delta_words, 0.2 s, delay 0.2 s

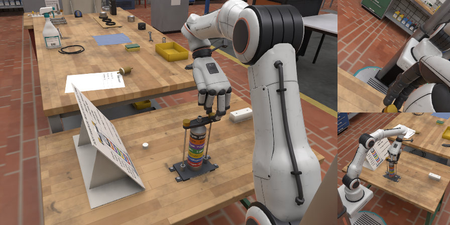R 170 476 733, 0 100 0, 38 0 -93, 15, tips 18 47 176, 34 81 177, 9 86 178, -14 61 79, -32 59 72. Base. Camera 725, 2 55 84, 100 -3 0

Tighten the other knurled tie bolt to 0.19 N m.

R right 0 tipaway 0 open 7t500497500i500504500m500503500r500500500l501500500
